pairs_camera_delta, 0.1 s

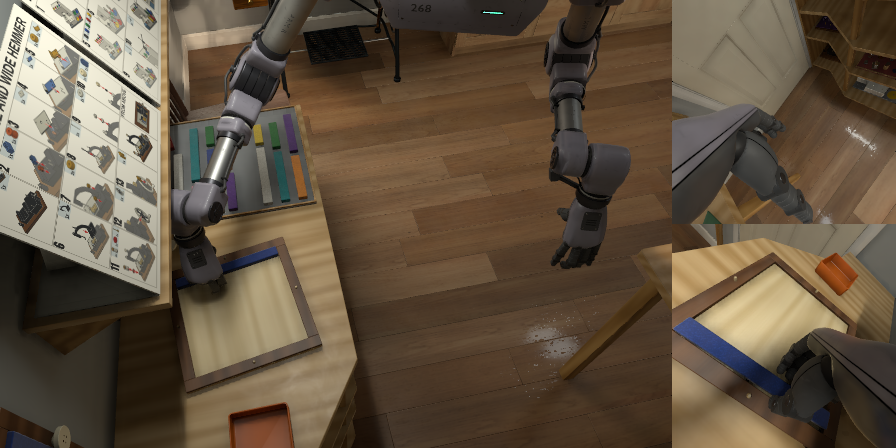R -284 112 1209, -7 28 96, 37 90 -24, 31, tips 14 22 124, 22 68 125, 5 69 125, -11 41 62, -27 38 56. L 499 29 1138, 8 21 97, 12 -97 20, 96, tips 15 12 123, 26 -105 124, 5 -106 125, -16 -106 122, -40 -102 103. Base. Camera 1881, -3 -57 -82

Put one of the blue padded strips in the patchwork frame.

R: position x=+1 y=-1 z=+1 grip=+4 thumb thumb_x=+1 thumb_y=+1 thumb_z=+0 index index_x=+1 index_y=+7 index_z=+0 middle middle_x=+0 middle_y=+2 middle_z=+0 ring ring_x=+0 ring_y=-1 ring_z=+3 little little_x=+0 little_y=-1 little_z=+3 | L: position x=+0 y=+0 z=+0 | base forward=+0 left=+0 turn_left=+0.0
